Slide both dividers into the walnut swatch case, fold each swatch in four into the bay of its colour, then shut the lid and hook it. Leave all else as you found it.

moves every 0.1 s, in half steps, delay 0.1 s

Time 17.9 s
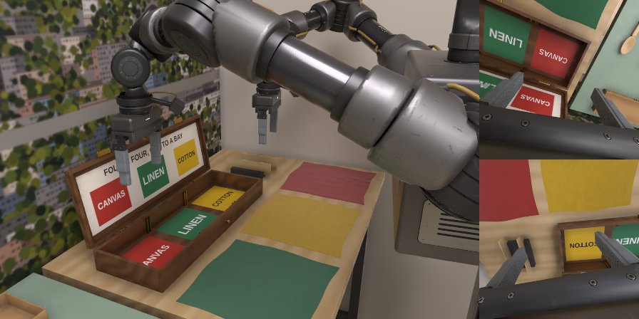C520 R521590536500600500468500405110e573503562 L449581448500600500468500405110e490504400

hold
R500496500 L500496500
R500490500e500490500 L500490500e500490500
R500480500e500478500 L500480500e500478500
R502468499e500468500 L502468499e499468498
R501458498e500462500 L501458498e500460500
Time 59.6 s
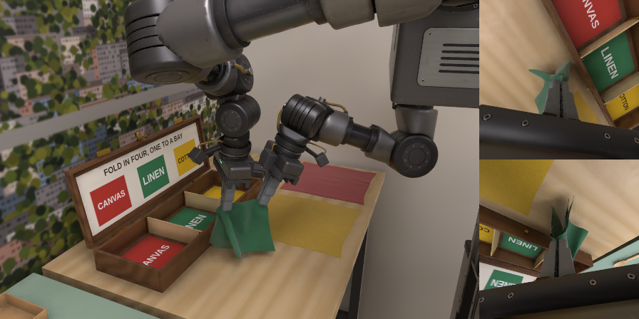C520 R512604464462592504541521411003e596579472 L493604454485598517457479588002e474515393

R490498574539440499500e493504531 L525500536541434496500
R485500575539440497500e486504537 L524500539541436496500
R471504571536448494500e471500542 L505504538536446494500
R456508565529460492500e456498550 L483510540529458492500
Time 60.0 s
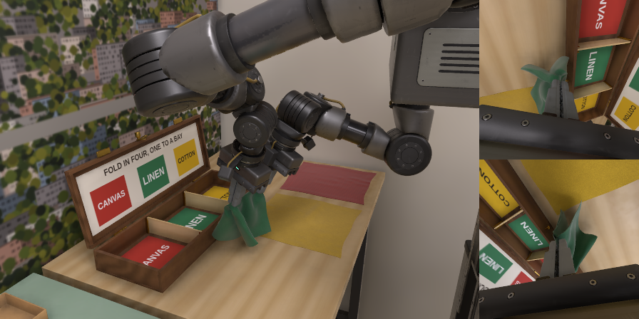C520 R509604479460591512573539444003e593580479 L497604461476591535424461552002e477525389

R444512552516478491500e446496551 L459514537518478491500
R437516541507492490500 L444516535509494489500
R435518534503500489500 L435516534505502490500e492488494
R436518531504502491500 L434518532504504491500
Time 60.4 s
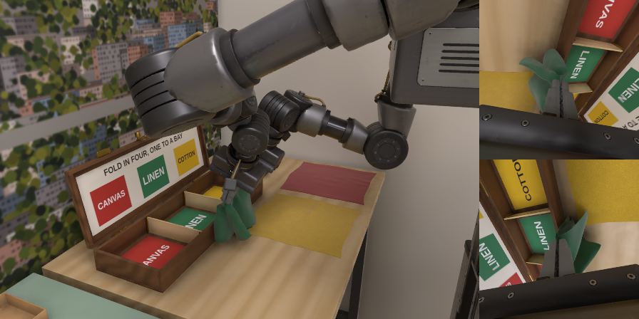C520 R498607489465592517583539459003e581578488 L489607469477588541415461536002e477526386

R438522531505502494500 L438524531504504493500
R440528530508502498500 L438528531507502496500
R444536529511502501500 L442536529513502500500
R448542528513502502500 L446542528514502504500
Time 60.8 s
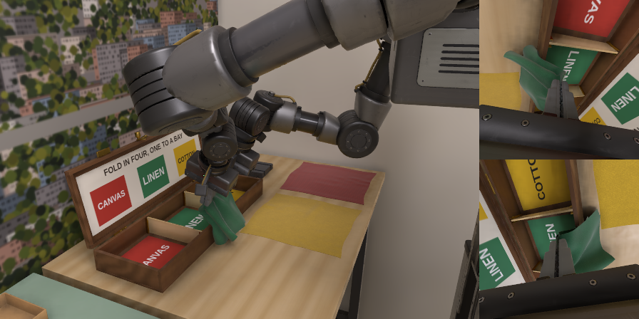C520 R485612495469593521583538460003e567572506 L476612475481588545414464535002e478528387

R452546527513502502500 L447546526514502504500
R452546527511502503500 L449546525514502504500
R453546524507500504500 L450544523511502503500
R455546524503500503500 L454544522507502504500
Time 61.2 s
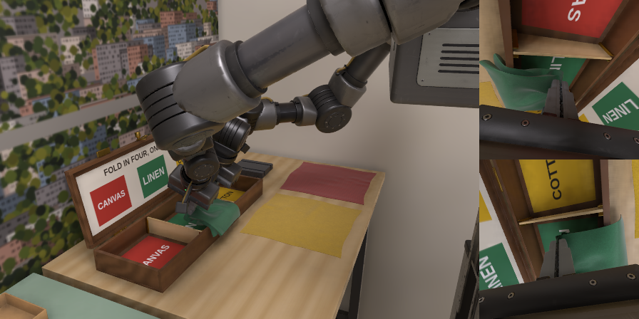C520 R475621500468590530582543462003e554561520 L465622481480583552415459532002e482534390

R458544521501500502500 L456542521
R460542520 L458542521
R467536516 L463536517
R474528512500498500513 L472528512500500500514
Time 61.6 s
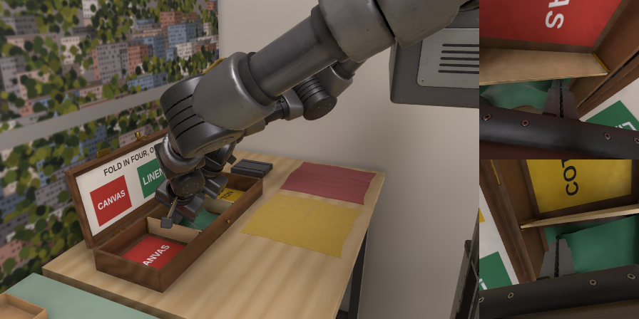C520 R466630505467589531582544463003e546555520 L456631485479581555415457532002e490538400

R485516506 L483514507
R494508502 L490506503
hold
hold
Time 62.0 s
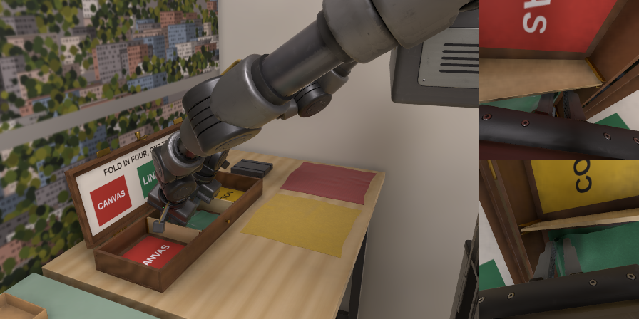C520 R463633507466589531582544463016e544554519 L453632486479581555415457531015e493539405

hold
hold
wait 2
R488498503 L493502504
R483490507 L485494506
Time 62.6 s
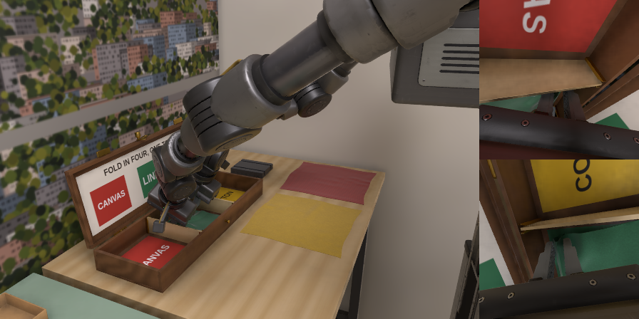C520 R463633507466589531582544463016e544554519 L453632487479581555415457531016e494539405

R491464505 L492470502
R506440498 L505442496
R531426491 L522422481
R559420489 L542418459
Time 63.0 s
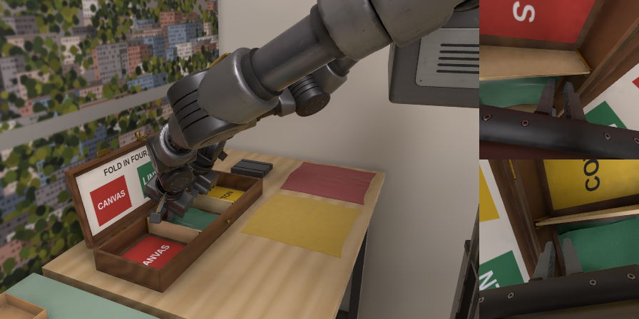C520 R464623506466589531582544463016e547555521 L453623486479581554415457531016e485534397

R580432489495496504522 L561428438495498497522
R588450489484488509500 L577444428490494493500
R586474489475482516500 L589468426481490485500
R582494488470474519500 L597492426473484479500
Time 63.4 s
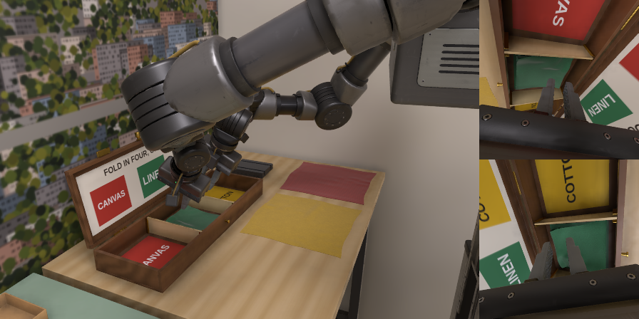C520 R480612504459589519582545465038e566566523 L468612472481586548412463530030e477529380

R578508481467468516500 L600508427470480477500e503502503
R581516476466466506500 L603516424470478477500e507508510
R576522474470466490500 L601522425473478479500
R571526473476466476500e501480533 L600526423477478480500
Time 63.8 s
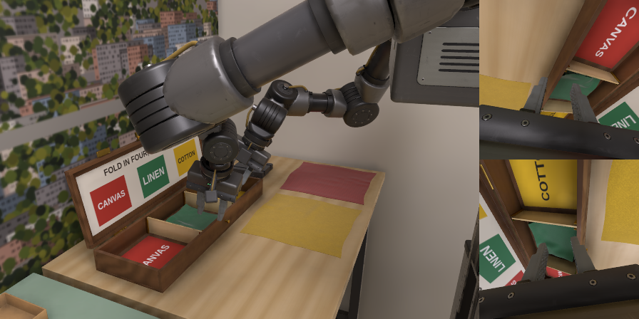C520 R496614500454588490587542474038e584565534 L488614457488595529404482521038e478531380

R565528473482468466500e462464540 L596530424482478480500
R565530475483468455500e432448547 L595534424484476482500
R563530481486470452500e422444540 L589534432487478483500
R555524488487474456500e425450528 L575528445490482486500
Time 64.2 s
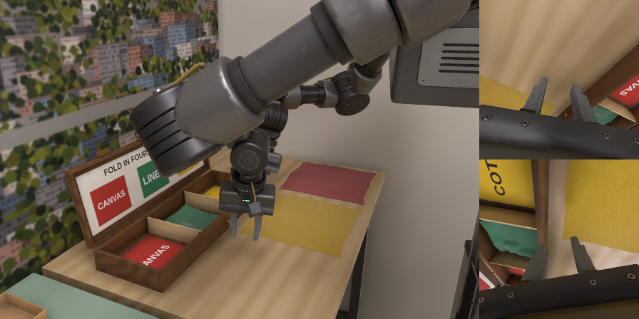C520 R509620495483595473598515491038e573556542 L507620443497598518400496506038e482539377

R540514493490482467500e444464514 L551520462493488492500
R520506496e468480505 L526510482
hold
R502500499499500498500
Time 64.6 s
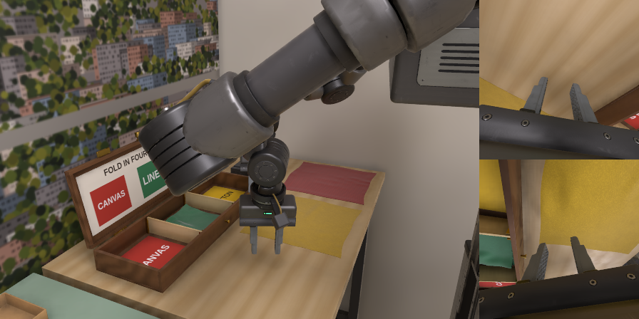C520 R514622494499595468600501499038e566551544 L513622438500599515400499501038e484542376

hold
B500500499
B500500492
B500500478
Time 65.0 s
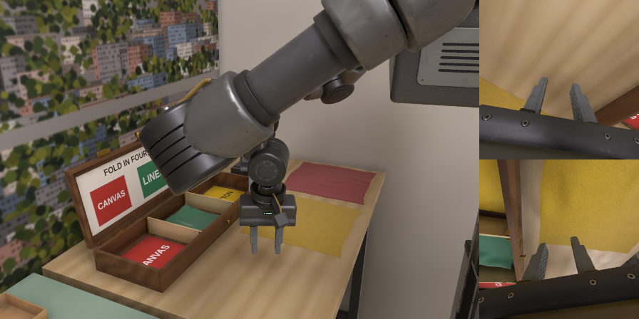C520 R514622494499595468600500498038e567551544 L513622439500599515400499502038e484542377

R502500501 B500500462
B500500449
R504502505 L503500503 B500500439
B500500433
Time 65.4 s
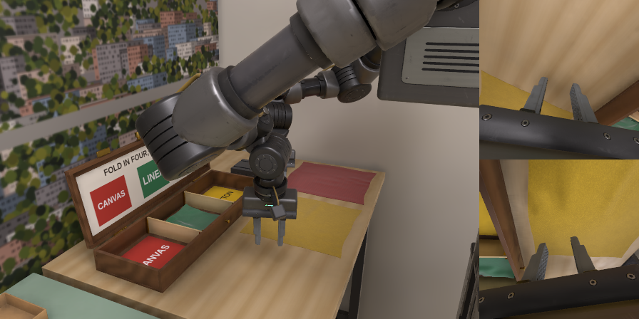C520 R526622506495595469599500483038e586551547 L517622450502599515401500517038e479542393

B500500429
R501498498 B500500431
B500500437
B500500445
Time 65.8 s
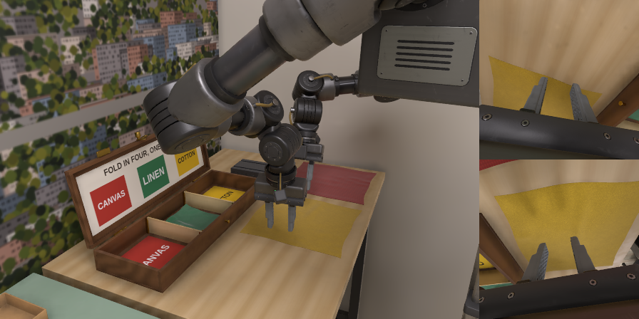C520 R546622518488595470593500463038e613551547 L526622466505599514407499537038e476542418

B500500457
R498500499 B500500471
B500500487
R495500497
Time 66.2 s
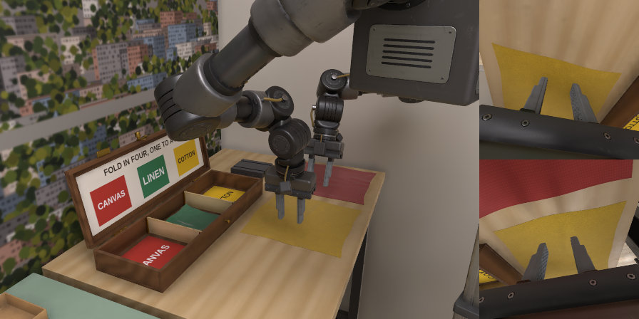C520 R556622523485595472589500454038e625551544 L531622473506599513411499545038e477542430

hold
hold
hold
hold
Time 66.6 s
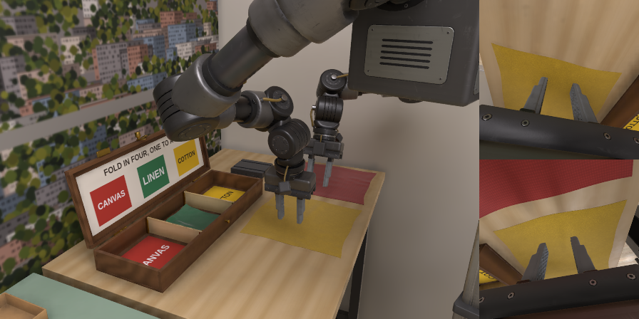C520 R556622522485595472589500454038e625551544 L531622473506599513411499545038e477542430

R500524500520500490500e471496502 L498522501
R501550502539500478500e440492501 L496546501
R499560502549500475500e415492494 L494558500
R497556505547500476500e411492487 L494556500
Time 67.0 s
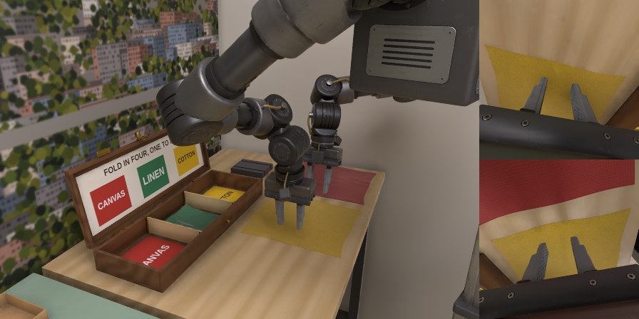C520 R556630523496600492589500454038e615550544 L530630473506599513411500545038e478545427

R499544504531500485500e436494488 L496546499500500500500
R501530504e471496494 L500532500
R505516503504500499500e494498500 L502516501
R502506499501500502462 L504506499500500500462
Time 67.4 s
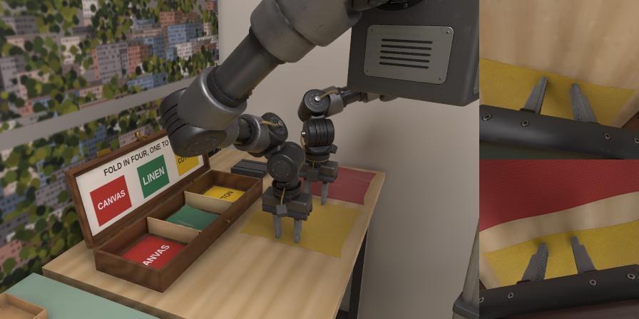C520 R556637523503600506589500454038e607549543 L530637473506599513411500545038e480548426

R500502500500500500500
Re497494505
L498502499
hold
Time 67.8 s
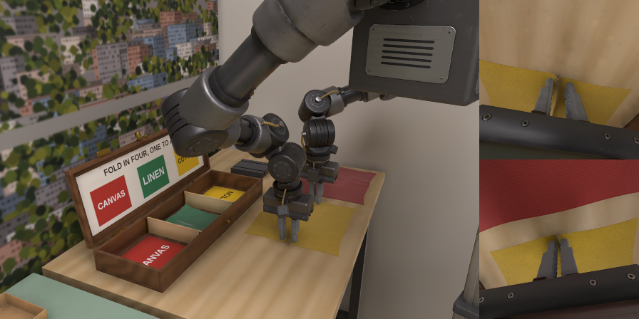C520 R556637523503600506589500454002e606548543 L530637473506599513411500545006e480548426

hold
hold
R504480499497500497500e493484512 L503480497501500496500
R510456497494500493500e483464526 L507456494502502491500
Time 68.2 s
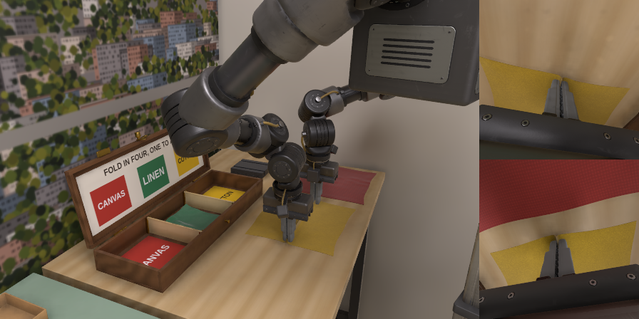C520 R556636523504600506589499454002e606548544 L530636472507599513411501545002e479547425

R512432497491500490500e473446537 L510434493500502487500
R514422492488500489500e468434541 L514424492500500485500
R522418489488500487500e467422545 L519420488502500485500
R530420487487502485500e471418542 L527422484502502485500
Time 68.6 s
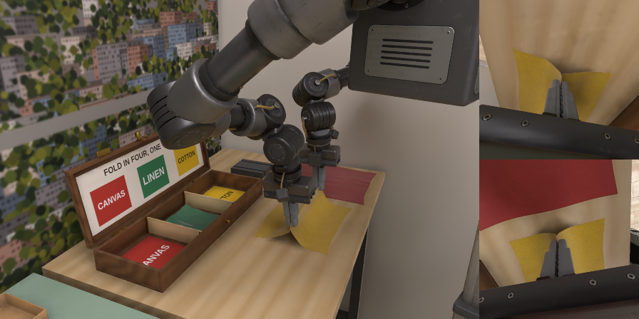C520 R559621522510600499589491455002e600535552 L533621471516598515411508546002e473542424

R542428481487502485500e483426536 L539430478501502483500
R551438475487500485500e493434531 L548440473501500483500
R551450475488500487500e497446526 L549454475500502487500e492484509
R542462481491500490500e499456519 L540464480501502489500e490476517
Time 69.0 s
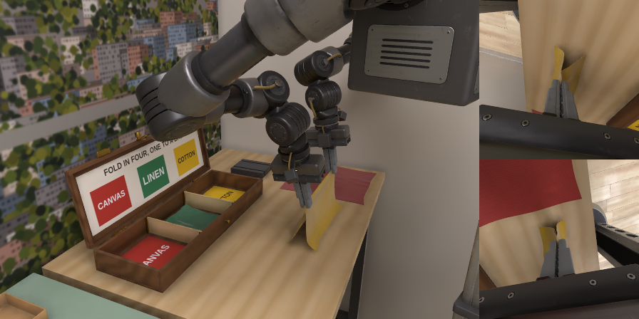C520 R567609517519598491587479455002e598522559 L542608466527595516413517547002e471539424

R526478488494500493500e499474511 L523478487e493480512
hold
hold
hold
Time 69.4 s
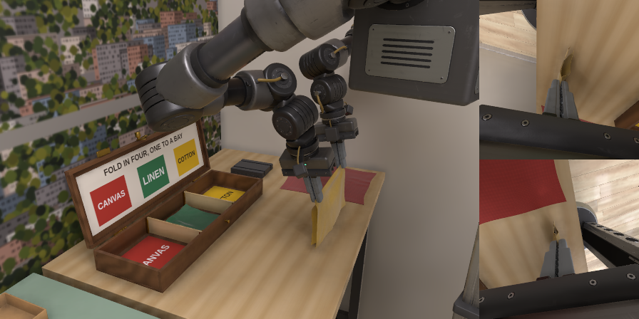C520 R571606516521597489586476456002e598518560 L545606465530594516414519547002e470536426

hold
R484512509499500502500e492492500 L482514509498500501500
R466526520495500504500e485490498 L462528519496500499500
R450538527493502506500e476484497 L445540526494500500500
